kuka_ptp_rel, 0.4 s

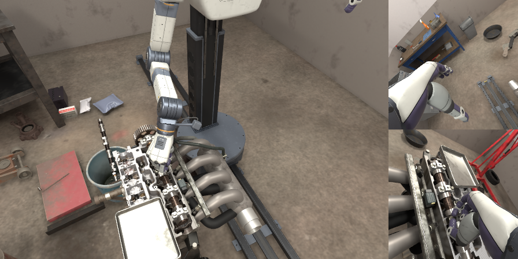R joints -9 13 15 101 -7 -65 38, 433 -442 738, 1 0 -100, 69 -72 0, 0, tips 17 35 106, 20 56 107, 6 44 64, -10 41 57, -22 40 52. L joints 88 3 -49 77 40 -110 50, 626 -12 1258, 0 0 -100, -100 0 0, 96, tips 15 12 123, 21 -106 124, 4 -106 125, -13 -107 122, -28 -104 102. Torso joints 750. Base. Camera 920 -562 1474, -61 29 -74, 44 90 -1

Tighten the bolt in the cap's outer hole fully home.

R: PTP_REL {A1 -6.42, A2 23.98, A3 -9.05, A4 -4.75, A5 41.91, A6 18.53, A7 -34.56}
R: GRIP(4.3)
R: SET_thumb({thumb_x 0.0, thumb_y -0.6, thumb_z -0.2})
R: SET_index({index_x -0.7, index_y 2.0, index_z 0.0})
L: PTP_REL {A1 -0.12, A2 0.22, A3 0.07, A4 -0.12, A5 0.05, A6 0.23, A7 -0.22}
